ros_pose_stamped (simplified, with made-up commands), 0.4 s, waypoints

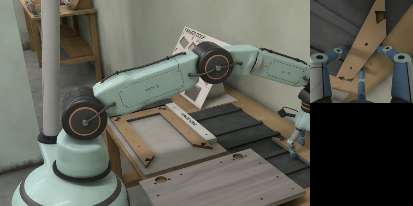R 654 -133 11, 0 0 -100, 100 -2 0, 84, tips 0 -50 147, 43 25 147, -43 25 146. Base. Camera -208 -932 699, 35 84 -41, 91 -41 -5
pose: {position: {x: 0.6538, y: -0.1326, z: 0.0111}, orientation: {x: -0.714, y: -0.701, z: 0.000, w: 0.001}}
gripper: {position: 0.0842}
thumb: {thumb_x: 0.0000, thumb_y: -0.0502, thumb_z: 0.1468}
index: {index_x: 0.0434, index_y: 0.0251, index_z: 0.1468}
middle: {middle_x: -0.0431, middle_y: 0.0255, middle_z: 0.1463}
base: {forward: 0.0000, left: 0.0000, turn_left: 0.000}

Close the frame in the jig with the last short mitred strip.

pose: {position: {x: 0.6538, y: -0.1326, z: 0.0112}, orientation: {x: -0.714, y: -0.701, z: 0.000, w: 0.001}}
gripper: {position: 0.0697}
thumb: {thumb_x: 0.0000, thumb_y: -0.0416, thumb_z: 0.1468}
index: {index_x: 0.0369, index_y: 0.0208, index_z: 0.1468}
middle: {middle_x: -0.0367, middle_y: 0.0206, middle_z: 0.1463}
base: {forward: -0.0001, left: 0.0001, turn_left: 0.000}
